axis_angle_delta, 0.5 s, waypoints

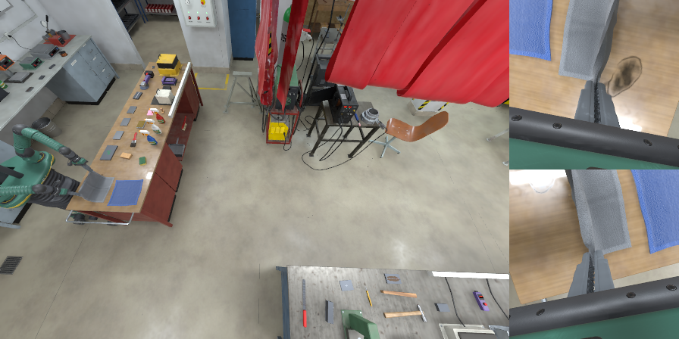R 554 -130 229, 15 20 -97, 99 -1 15, 5. L 555 118 230, 14 -20 -97, -99 1 -15, 4. Base. Camera 2165 -641 1745, 0 48 -88, 100 3 2

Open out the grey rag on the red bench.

right position: -8.3 0.1 -8.6; rotation: 0.03 0.98 -0.22 0.8; gripper: 0.0
left position: -8.3 0.0 -8.5; rotation: 0.20 0.97 0.11 0.5; gripper: 0.0
base: 0.0 0.0 0.0
